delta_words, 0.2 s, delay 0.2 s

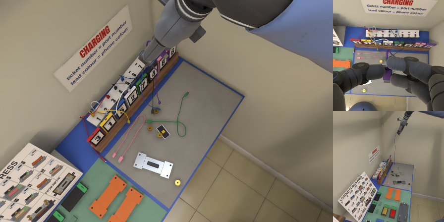R -16 433 329, -33 91 24, 59 0 81, 4, tips 0 -17 159, 15 6 161, -15 14 161. Base. Camera 1880, 1 94 35, 100 -1 0

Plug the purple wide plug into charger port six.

R right 0 close 4t500503498i500497498m500496498 B500500500
